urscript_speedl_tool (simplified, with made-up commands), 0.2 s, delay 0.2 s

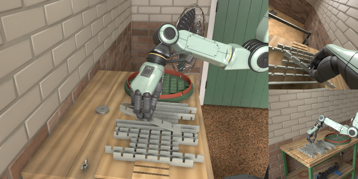R 44 426 678, -1 100 -1, -58 -1 -82, 0, tips 20 48 147, 30 67 149, 8 67 149, -13 51 67. Base. Camera 514, 0 44 90, 100 1 0

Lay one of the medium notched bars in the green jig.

speedl(in_tool([-0.147, -0.149, 0.006, 0.01, -0.02, 0.62]), a=5)
rq_move(255)
set_thumb([0.000, 0.000, 0.000])
set_index([0.000, 0.000, 0.000])
set_middle([0.000, 0.000, 0.000])
set_ring([0.000, 0.000, 0.000])
set_base([0.000, 0.000, 0.00])
